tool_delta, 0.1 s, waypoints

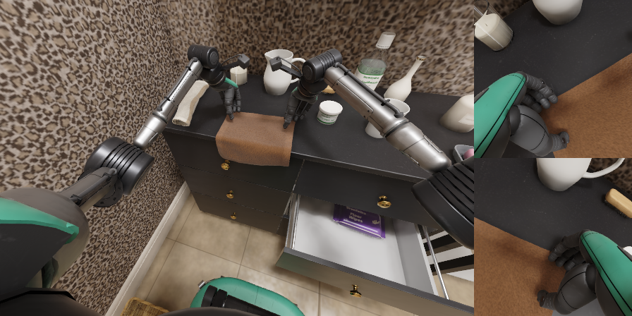R 150 391 484, -25 96 -14, 32 22 92, 46, tips 14 16 124, 21 77 125, 4 77 125, -12 78 121, -27 80 110. L -28 392 541, 11 96 -26, -30 -22 -93, 46, tips 15 -16 124, 21 -78 125, 4 -77 125, -13 -77 122, -28 -80 110. Base. Head 18 42. Camera 1266, -4 77 64, 100 5 0

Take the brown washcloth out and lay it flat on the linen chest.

R500510502501500500503t500500500i500500500m500504501r500501500l500500500 L499490503502500500504t500500500i500501500m500494502r500499500l500500500 B500500500 E498504
